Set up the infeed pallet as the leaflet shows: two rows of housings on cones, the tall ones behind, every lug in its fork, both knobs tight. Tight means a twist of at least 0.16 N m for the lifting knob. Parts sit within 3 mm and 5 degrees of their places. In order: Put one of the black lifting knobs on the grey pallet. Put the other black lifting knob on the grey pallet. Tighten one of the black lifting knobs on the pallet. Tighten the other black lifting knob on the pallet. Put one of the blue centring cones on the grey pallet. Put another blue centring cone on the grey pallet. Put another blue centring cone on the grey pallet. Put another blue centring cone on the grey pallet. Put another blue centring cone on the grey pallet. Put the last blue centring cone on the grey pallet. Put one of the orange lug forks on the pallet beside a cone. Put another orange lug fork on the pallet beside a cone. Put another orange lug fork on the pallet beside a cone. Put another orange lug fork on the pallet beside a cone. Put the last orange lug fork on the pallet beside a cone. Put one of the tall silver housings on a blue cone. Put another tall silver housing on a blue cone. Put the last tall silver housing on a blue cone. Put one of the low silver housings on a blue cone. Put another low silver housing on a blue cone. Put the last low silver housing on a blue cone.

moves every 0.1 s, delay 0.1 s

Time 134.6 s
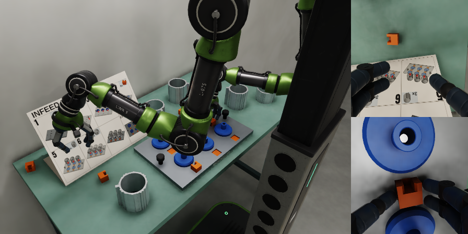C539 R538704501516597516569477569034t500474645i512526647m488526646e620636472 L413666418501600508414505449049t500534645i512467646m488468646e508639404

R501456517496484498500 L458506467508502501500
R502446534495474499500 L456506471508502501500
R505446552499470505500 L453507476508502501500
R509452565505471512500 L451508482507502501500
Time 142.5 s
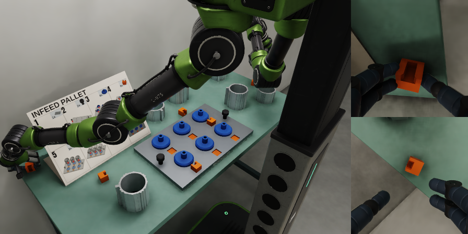C539 R611685597500600500400500496049t500466645i512533647m488533646e595656514 L354709435500589546409519463025t500521645i512479646m488478646e453632407

R501480499e499479501 L501479499e498477501
R501473499e500474501 L502471499e499474501
R501466499e500471502 L502465499e501472501
R501465499e499470503 L502464499e500471501
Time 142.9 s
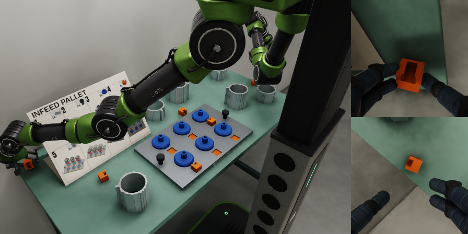C539 R611680597500600500400500496049t500466645i512533647m488533646e595650514 L354704435500589546409519463025t500521645i512480646m488478646e453627407

R501467500e499470502 L501466500e499470501
R501470500e499471502 L501469500e498469501
R501470500e499471502 L501470500e498469501
R501472499e500471501 L501471499e498469501
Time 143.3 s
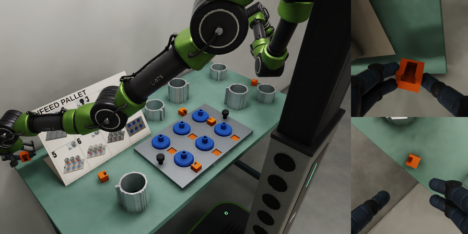C539 R611669597500600500400500496049t500466645i512533647m488533646e595641515 L354693435500589546409519463025t500521645i512480646m488478646e453618407

R501472499e500471501 L501471499e498469501
R501472499e499471500 L501471499e498469501
R501471499e499471501 L501470499e498469501
R501471500e499471501 L501469499e498469501
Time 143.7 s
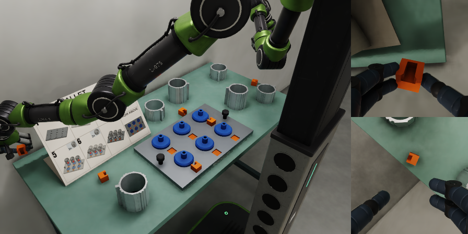C539 R611660597500600500400500496049t500466645i512533647m488533646e595632515 L354684435500589546409519463025t500521645i512480646m488478646e453609407

R501471500e499471501 L501470500e498469501
R501472500e499471501 L502471500e498469501
R501472499e499471501 L502472500e498468501
R501475499e500471500 L502474499e496467501
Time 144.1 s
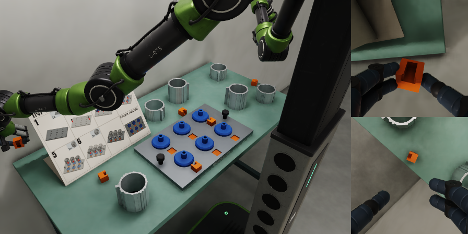C539 R611651597500600500400500496049t500466645i512533647m488533646e595623515 L354675435500589546409519463025t500521645i512480646m488478646e453600407

R501480499e500475499 L501479499e495470501
Re499483500 L501486499e496479501
hold
hold
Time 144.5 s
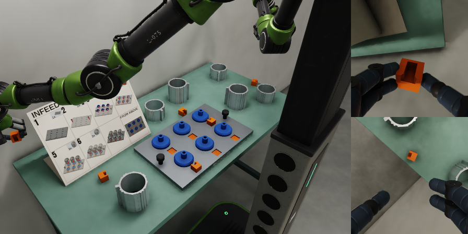C539 R611645597500600500400500496049t500466645i512533647m488533646e595615514 L354668435500589546409519463025t500521645i512480646m488478646e453591407

hold
hold
hold
R502502499500498500500 L502493499
R502506498500495500500 L502487499
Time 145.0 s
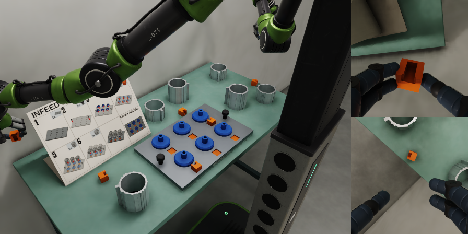C539 R610644597500600500400500496049t500466645i512533647m488533646e595614514 L354668435500589546409519463025t500521645i512480646m488478646e453590407

R501517497500490500500 L502477499
R500527497500485500500 L502468500
R499537496500479500500 L502458500
R499544496500475500500 L502452500500500499500
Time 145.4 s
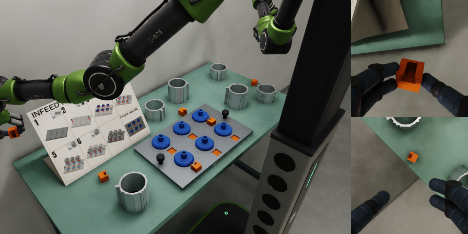C539 R611649597500600500401500488049t500466645i512533647m488533646e595615511 L354663435500589546409519463025t500521645i512480646m488478646e455592407

R499547495500473500500 L504448501500499499500
R499549495501472500500 L508448503499497497500
R498550494501472500500 L520454509497490494500
R498550495501472500500 L533461515495482490500
